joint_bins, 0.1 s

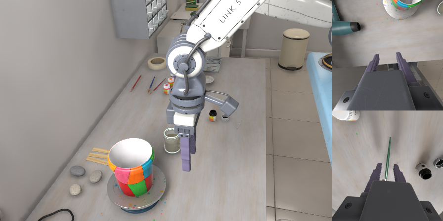R joints 21 72 75 16 36 65, 764 -332 39, 3 17 -99, -98 17 0, 31. L joints 5 22 118 0 40 -6, 650 220 282, 0 0 -100, 0 -100 0, 44. Torso joints 787. Camera 547 680 738, 25 -78 -57, -96 -26 -6

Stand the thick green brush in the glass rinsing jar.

128 130 126 128 127 128 98 128 128 128 128 128 128 141 128
